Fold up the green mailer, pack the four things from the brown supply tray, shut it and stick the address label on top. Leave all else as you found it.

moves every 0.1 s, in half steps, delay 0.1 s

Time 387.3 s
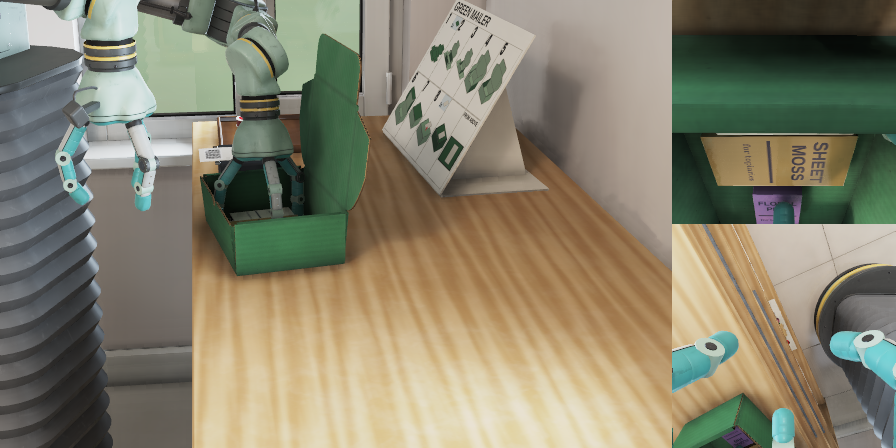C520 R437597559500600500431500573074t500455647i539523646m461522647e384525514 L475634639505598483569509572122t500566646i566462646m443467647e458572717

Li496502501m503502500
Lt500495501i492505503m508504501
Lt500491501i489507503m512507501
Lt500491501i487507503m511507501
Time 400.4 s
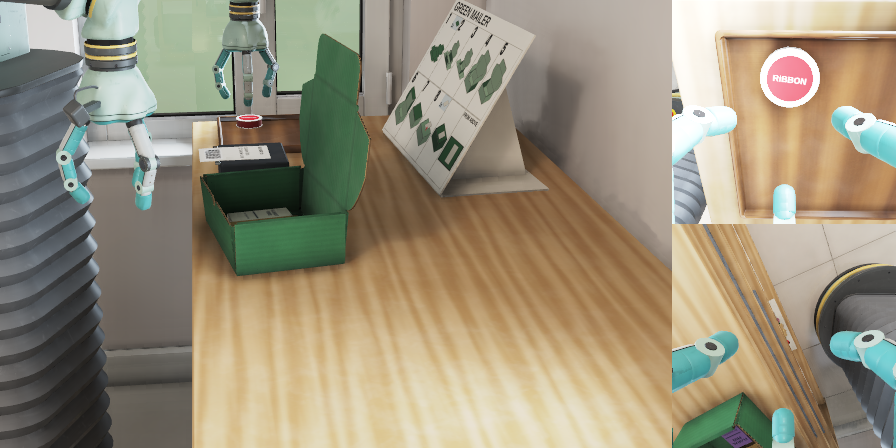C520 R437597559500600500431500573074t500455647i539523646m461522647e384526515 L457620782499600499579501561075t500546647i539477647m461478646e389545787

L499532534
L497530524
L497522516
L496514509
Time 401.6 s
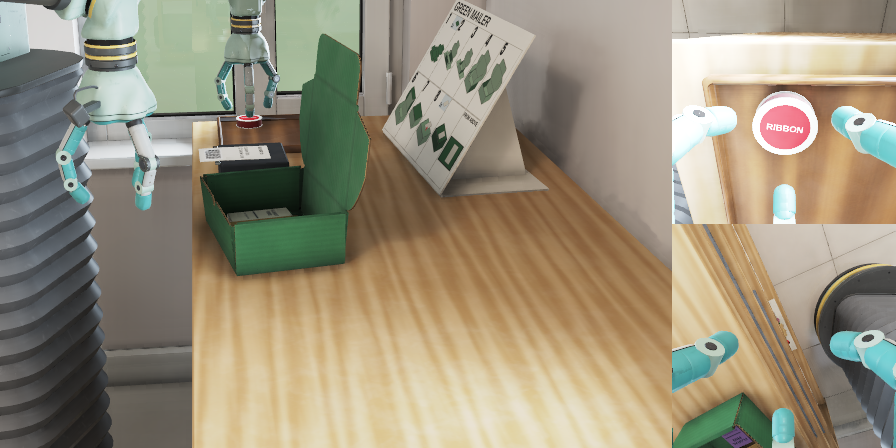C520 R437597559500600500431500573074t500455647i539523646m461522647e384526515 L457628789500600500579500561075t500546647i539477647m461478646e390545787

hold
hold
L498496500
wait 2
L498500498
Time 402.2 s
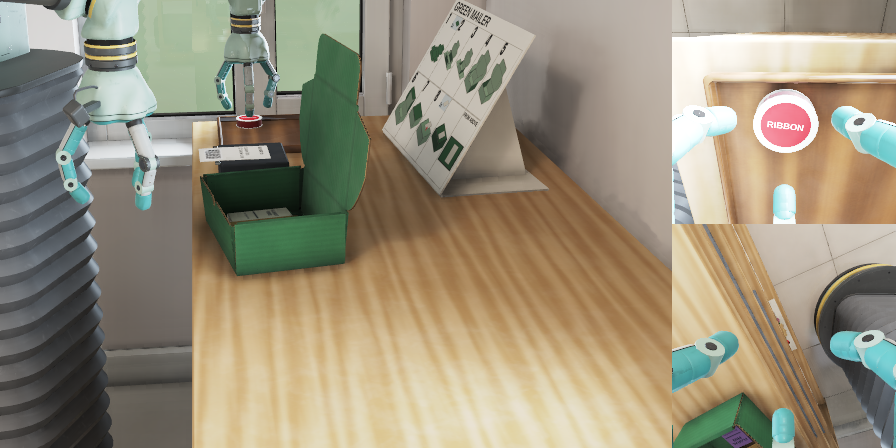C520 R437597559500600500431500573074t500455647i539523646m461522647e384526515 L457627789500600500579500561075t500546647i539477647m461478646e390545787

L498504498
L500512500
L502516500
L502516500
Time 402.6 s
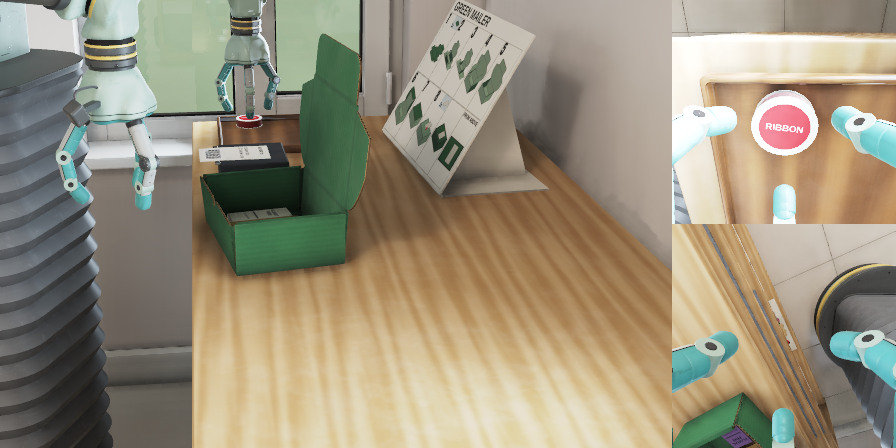C520 R437597559500600500431500573074t500455647i539523646m461522647e384526515 L457629789500600500579500561075t500546647i539477647m461478646e391545787

L502514498
L502512498
L500512500
L498512500
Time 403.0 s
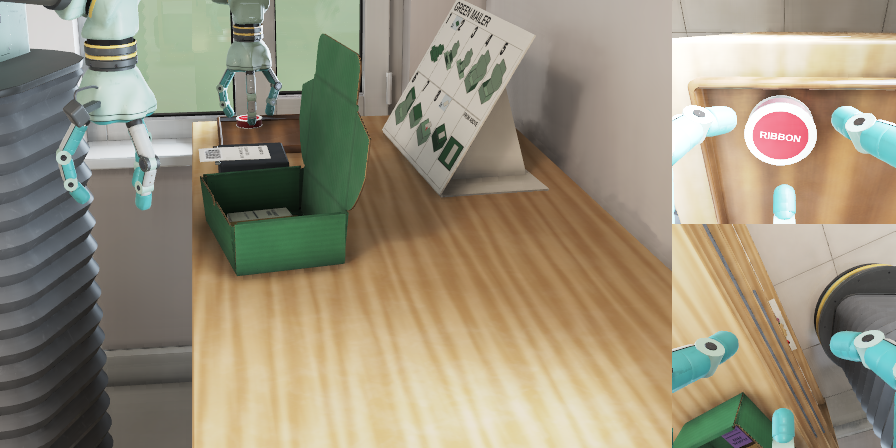C520 R437597559500600500431500573074t500455647i539523646m461522647e384526515 L458632789500600500579500561075t500546647i539477647m461478646e392546787

L498512500
L498510498
L498506498
L498502498
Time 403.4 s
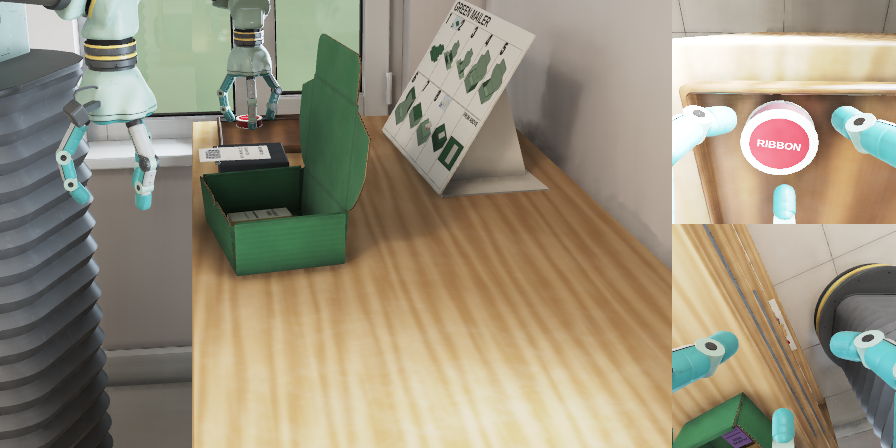C520 R437597559500600500431500573074t500455647i539523646m461522647e384526515 L458634789500600500579500561075t500546647i539477647m461478646e394546786

hold
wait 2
Lt500492500i493504500m507504500
Lt500488500i490506500m510506500
Lt500488500i490506500m510506500
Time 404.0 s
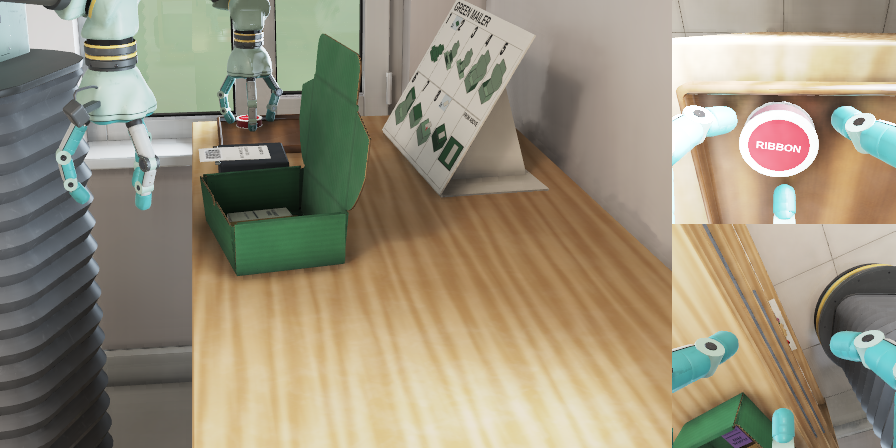C520 R437597559500600500431500573074t500455647i539523646m461522647e384526515 L458635789500600500579500561073t500544647i539478647m462478646e394547786

Lt500488500i489506500m510506500
Lt500491500m510506500
Lt500498499i497503498m502501499
Lt500495497i492506496m507503497
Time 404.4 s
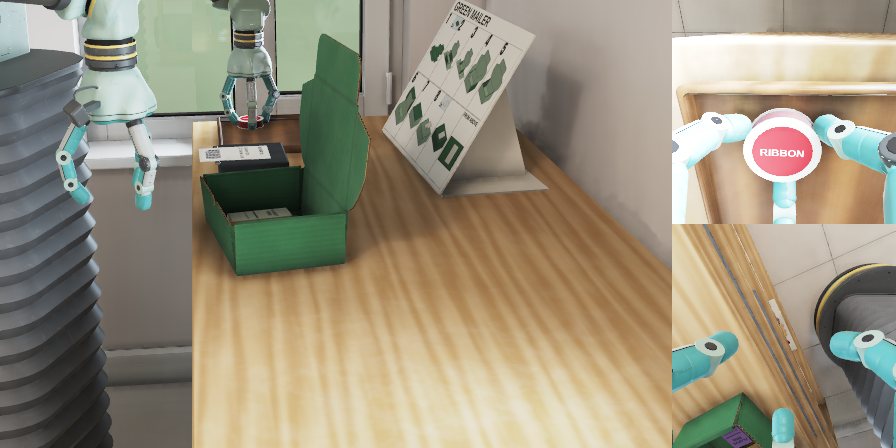C520 R437597559500600500431500573074t500455647i539523646m461522647e384526515 L458635789500600500579500561050t500532647i529482648m472484647e394547786

Lt500491496i486509494m512506495
Lt500490496m512506495
hold
Lm511506496
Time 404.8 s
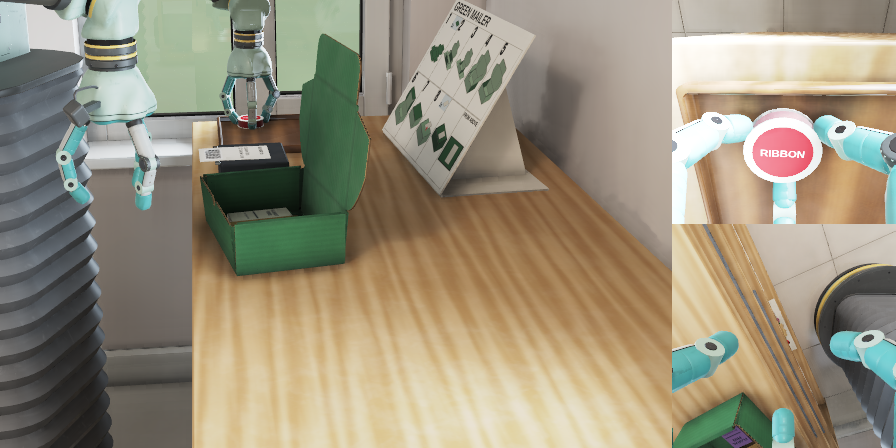C520 R437597559500600500431500573074t500455647i539523646m461522647e384526515 L458635789500600500579500561048t500532646i529483646m473485646e394547786

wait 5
L498494500
L496492499
L496486499
L496480499
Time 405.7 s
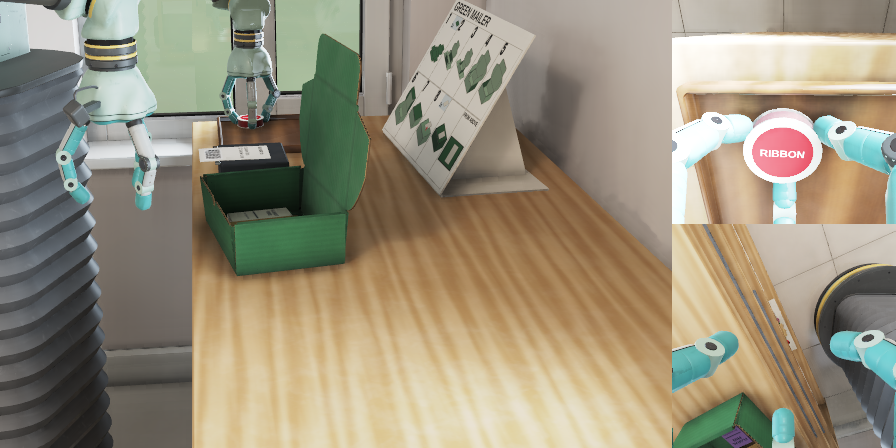C520 R437597559500600500431500573074t500455647i539523646m461522647e384526515 L458634789500600500579500561048t500532646i529483646m473485646e394547786

L498478500
L500478500
L500482500
L500484498
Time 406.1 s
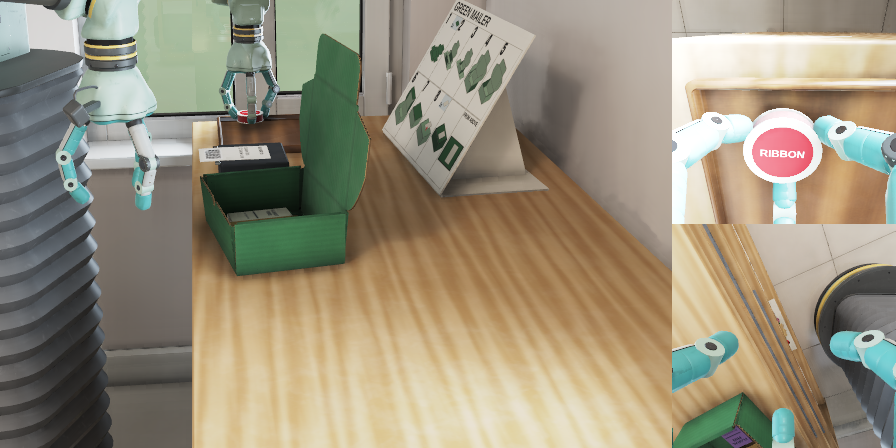C520 R437597559500600500431500573074t500455647i539523646m461522647e384526515 L458632789500600500579500561048t500532646i529483646m473485646e393546786

Le498506502
hold
hold
hold
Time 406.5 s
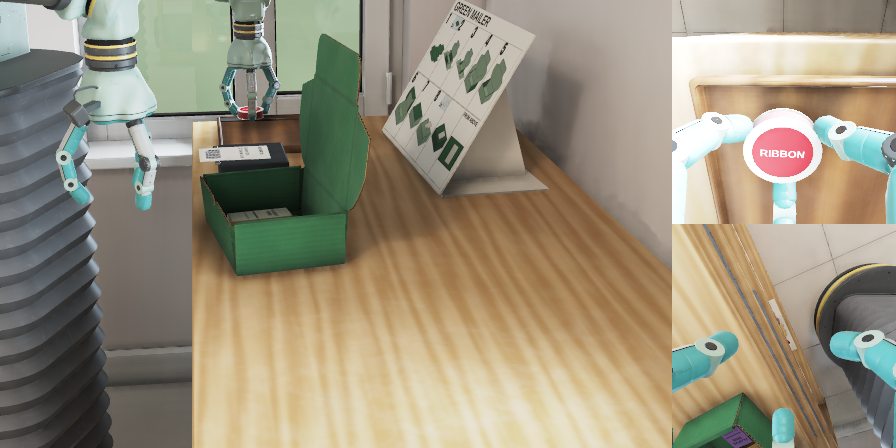C520 R437597559500600500431500573074t500455647i539523646m461522647e384526515 L458630789500600500579500561048t500532646i529483646m473485646e392546787

hold
L497492495
L494486490
L491474484
L487464477
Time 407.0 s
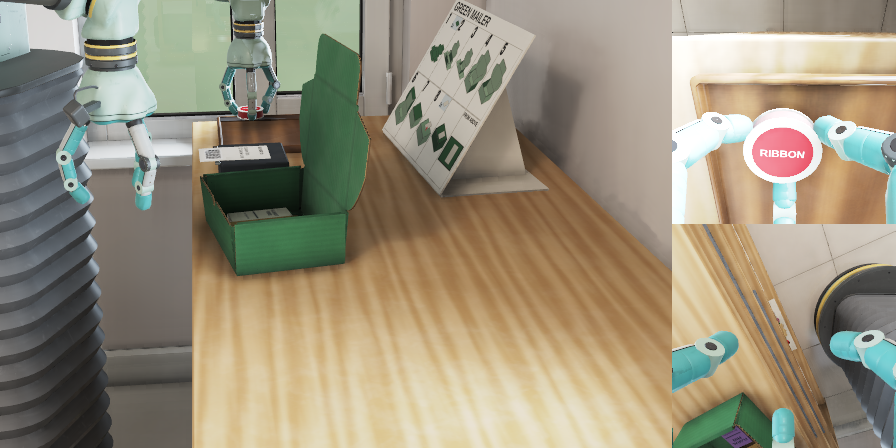C520 R437597559500600500431500573074t500455647i539523646m461522647e384526515 L458630788500600500579500561048t500532646i529483646m473485646e392546787

L484456470e478498505
L481456465500498500500e476500505
L483458455
L488464442
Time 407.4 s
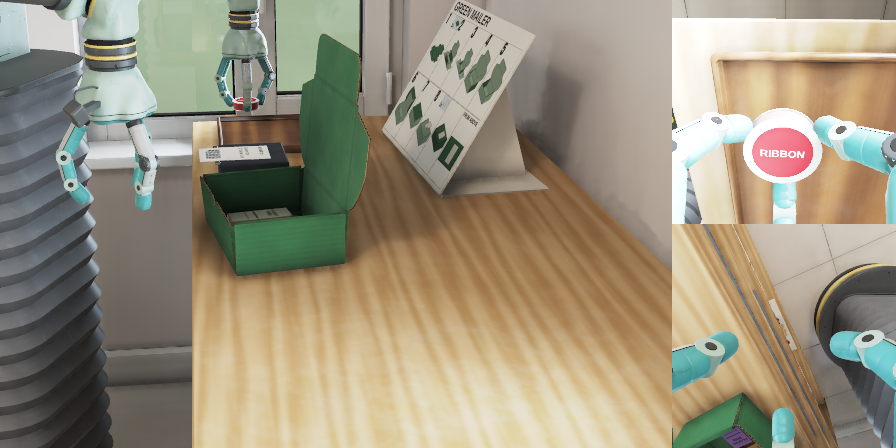C520 R437597559500600500431500573074t500455647i539523646m461522647e384526515 L456624784500600500579500561048t500532646i529483646m473485646e388545787

L494470425500498500500
L499474410
L504474400500496500500
L502474396
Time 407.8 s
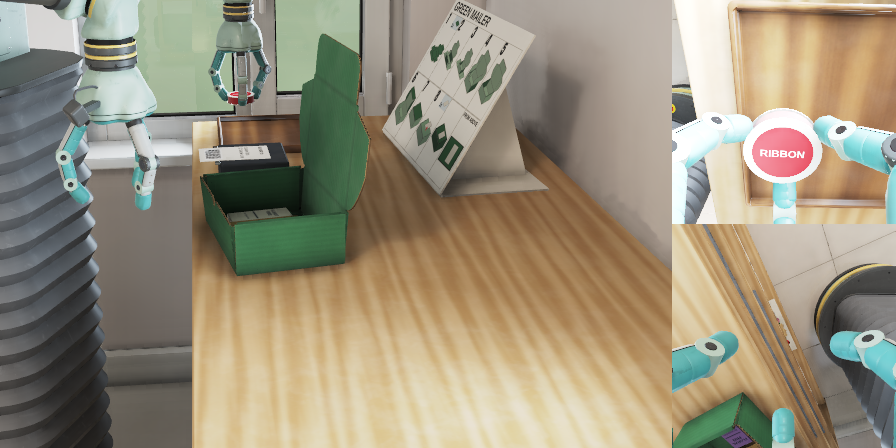C520 R437597559500600500431500573074t500455647i539523646m461522647e384526515 L455619773500600500578500562048t500532646i529483646m473485646e387545787

L502474396
L500476398498498500500
L502476400498498500500t500491498i487509495m511505496
L501476402498496500500
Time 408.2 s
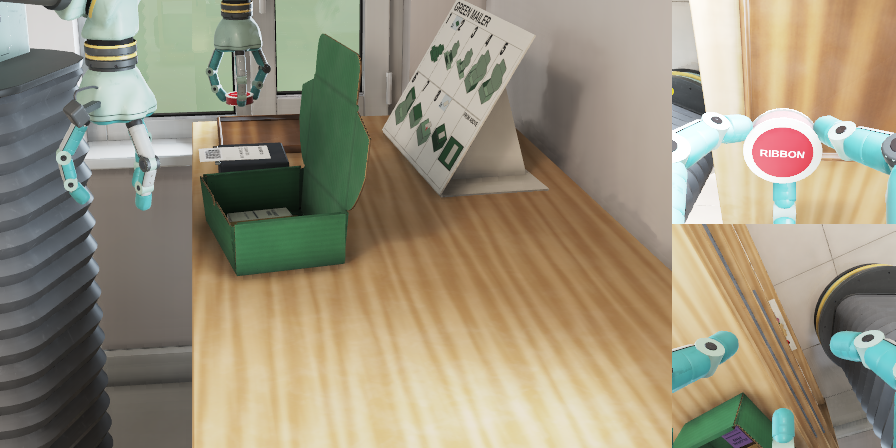C520 R437597559500600500431500573074t500455647i539523646m461522647e384526515 L456615756500600500577500563048t500532646i529483646m473485646e393545786

L501476402
L499476403500496500500
L497478403
L496482405
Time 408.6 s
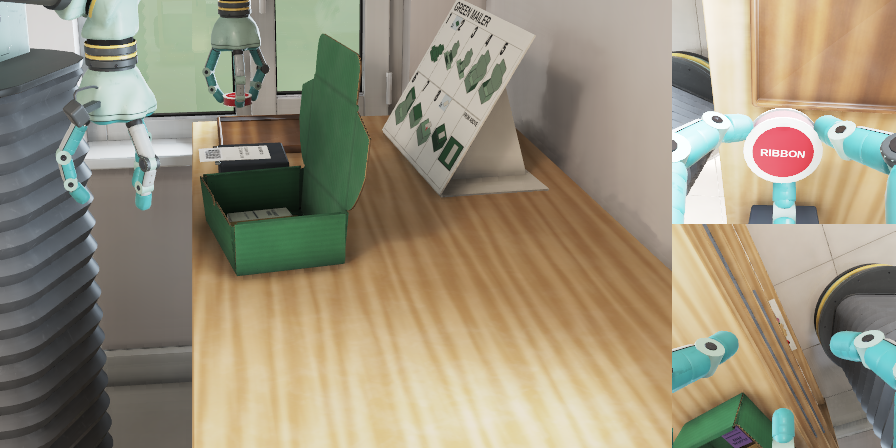C520 R437597559500600500431500573074t500455647i539523646m461522647e384526515 L456611740500600500576500565048t500532646i529484646m473485646e401547784

L497486403500498502500e575504467
Re502498500 L499490402500496502500e580500462
L501494402
L505496403498496500500
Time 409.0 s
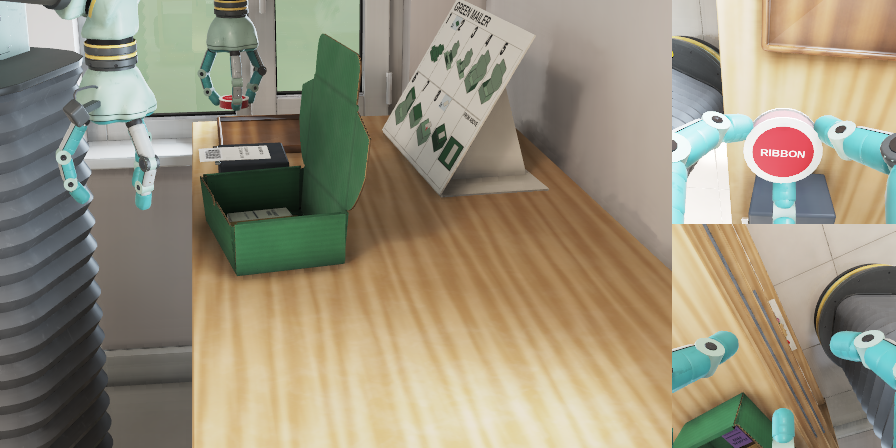C520 R437597559500600500431500573074t500455647i539523646m461522647e384525515 L456609723500600500575500566048t500532646i529484646m473485646e413547779

L505496405498496500500
L503494402498496500500
L503494404500496500500
L503494404500496500500
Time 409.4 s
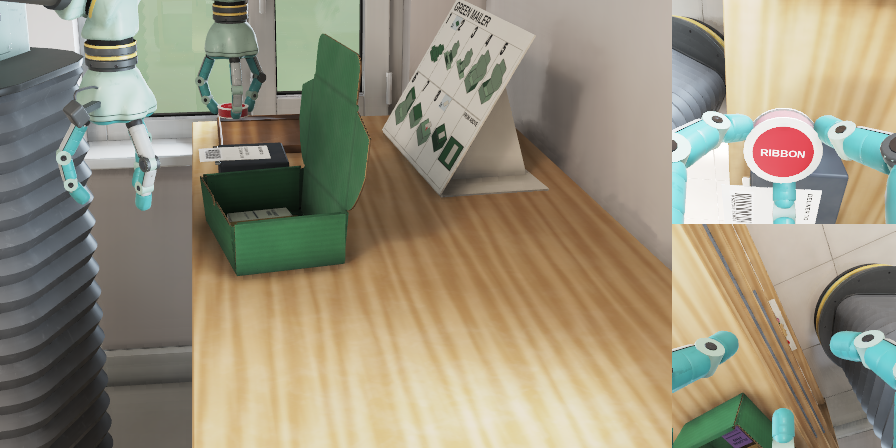C520 R437597559500600500431500573074t500455647i539523646m461522647e384526515 L457609707500600499573501568048t500532646i529484646m473485646e427548771

L503498402500496500500
L505500401500496500500
L506500399500496500500
L508498399
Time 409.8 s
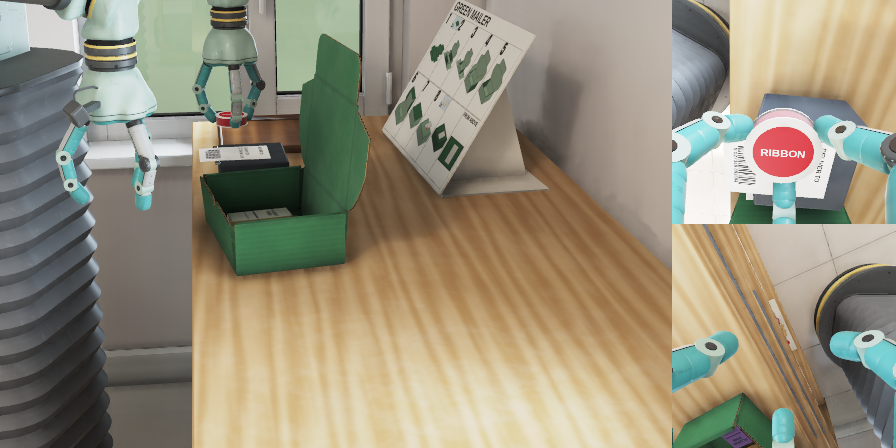C520 R437597559500600500431500573074t500455647i539523646m461522647e384526515 L458609691500600500572501570048t500532646i529484646m473485646e440550759

L512496400498496498500
L517494405
L527496408
L533496407500498500500
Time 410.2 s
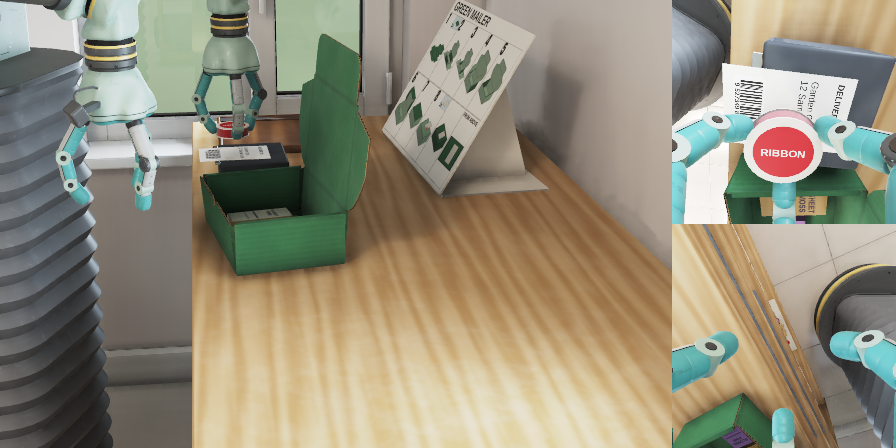C520 R437597559500600500431500573074t500455647i539523646m461522647e384526515 L460609674500600500570500571048t500532646i529484646m473485646e451552744

L533496405e544498403
L531494405500498500500e540494404
L528494408
L528496412498498500500
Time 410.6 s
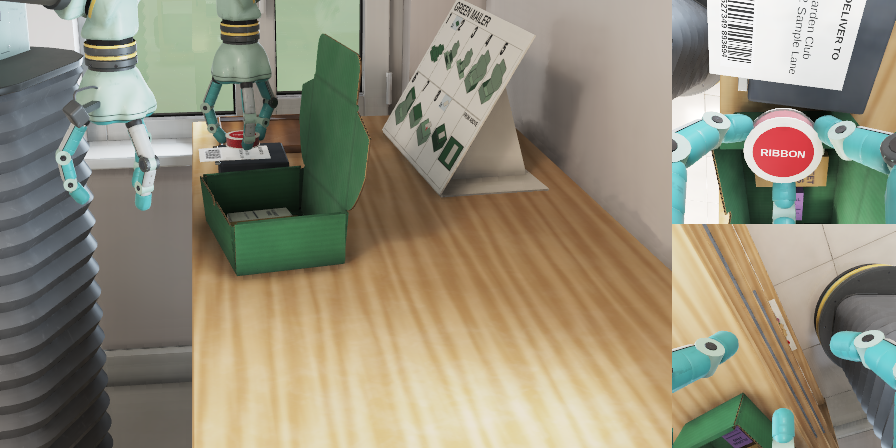C520 R437597559500600500431500573074t500455647i539523646m461522647e384525515 L466608659500600500570500572048t500532646i529484646m473485646e458551728

L528500420
L530508429t500490497i487507496m510506497
L527516441
L524520448
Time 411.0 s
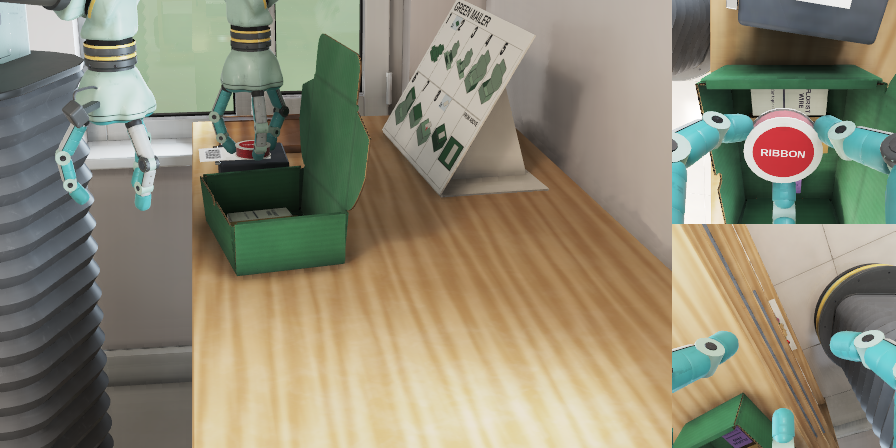C520 R437597559500600500431500573074t500455647i539523646m461522647e383526515 L471609644499600499569501572048t500532646i529484646m473485646e462551715

L520522455
L516526463
L512532474
L506540483
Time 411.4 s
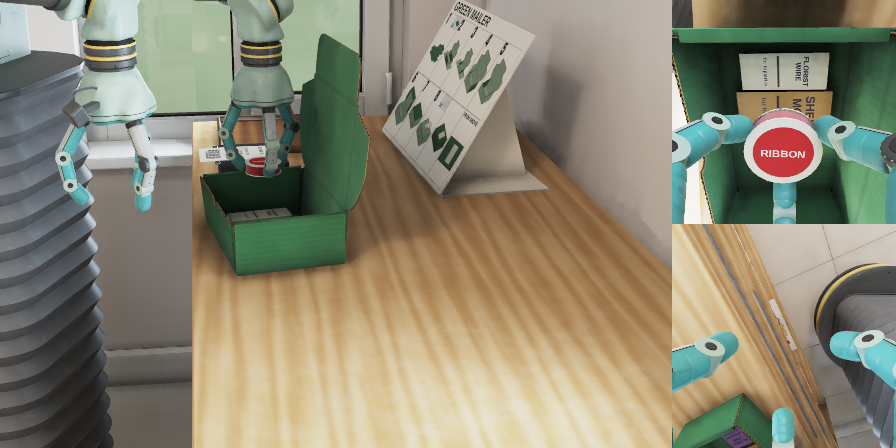C520 R437597559500600500431500573074t500455647i539523646m461522647e383526515 L475613636499600499569501572048t500532646i528483646m473485646e463554706

L502546492
L498548498
L498548500
L496544499
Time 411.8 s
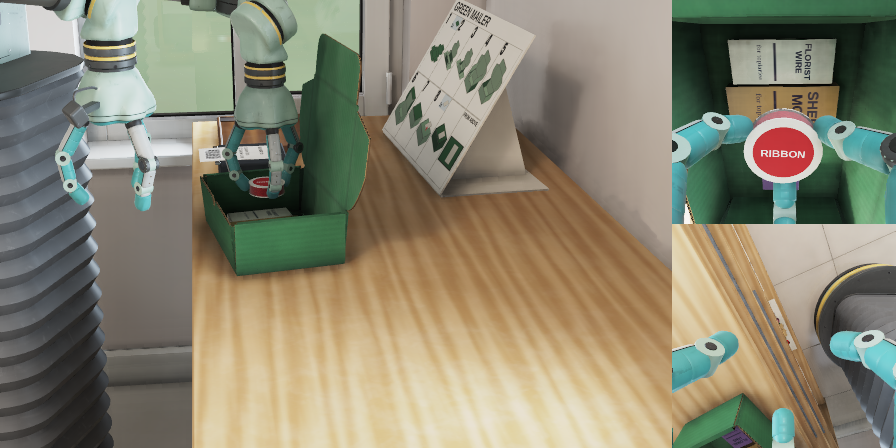C520 R437597559500600500431500573074t500455647i539523646m461522647e383526515 L476620633500600499569501572048t500532646i528483646m473485646e463558703

L498536500
L498524502
L499512504500500498500
L497504503
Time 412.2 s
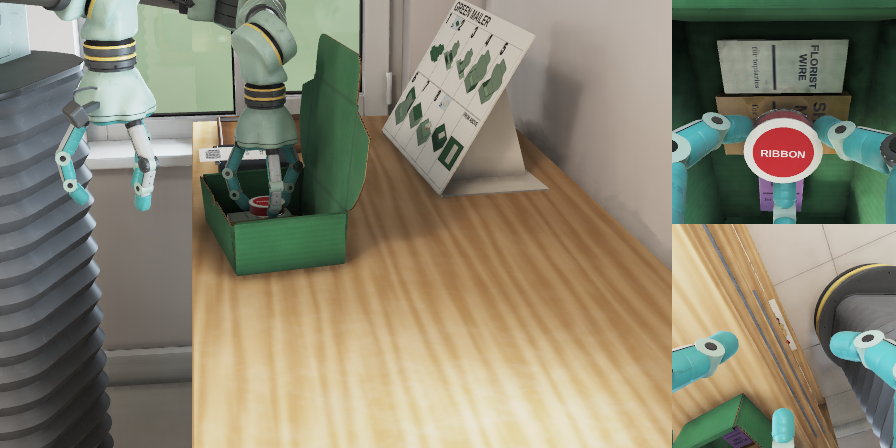C520 R437597559500600500431500573074t500455647i539523646m461522647e383526515 L476627633500600499569501572048t500532646i528483646m473485646e463563703

hold
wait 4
L499498504
hold
Li488509495
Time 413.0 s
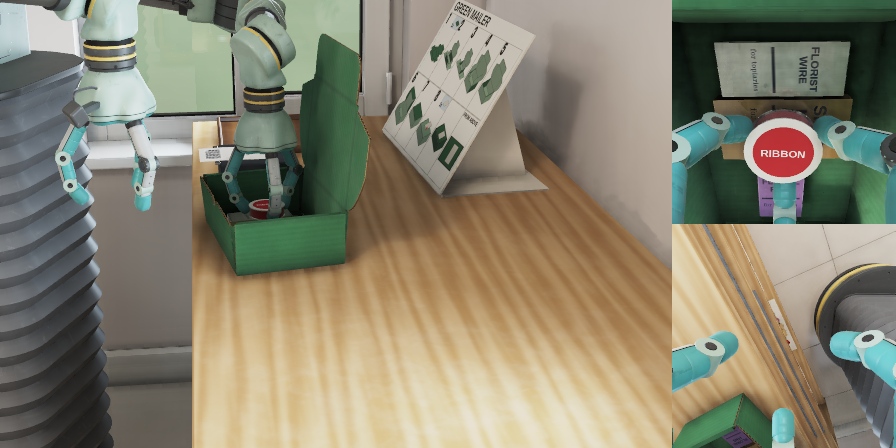C520 R437597559500600500431500573074t500455647i539523646m461522647e383526515 L476628633500600500569500572048t500532646i528483646m473485646e463563703

L497498503
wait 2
L498498502
L498500502
L498504502
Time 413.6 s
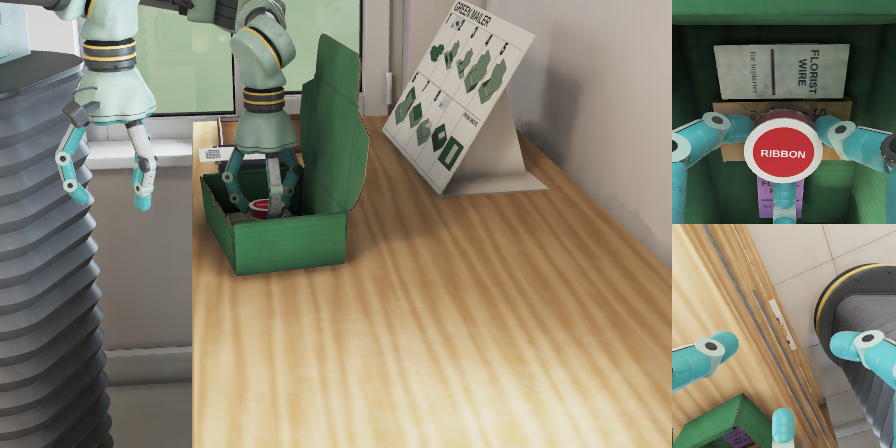C520 R437597559500600500431500573074t500455647i539523646m461522647e383526515 L476628634500600500569500572048t500532646i529484646m473485646e463563703

L498506502
L498508502
L500508502
L500508502
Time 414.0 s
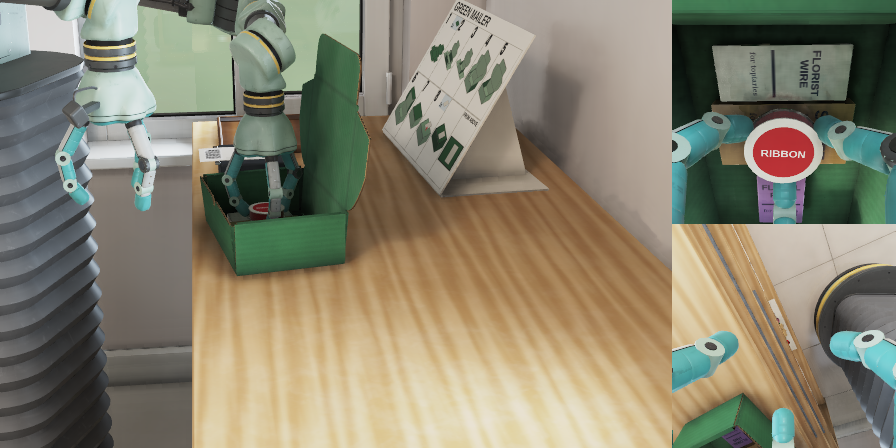C520 R437597559500600500431500573074t500455647i539523646m461522647e383526515 L476630634500600500569500572048t500532646i529484646m473485646e462564703

L500508502
L500508500
L500506502
L500504502
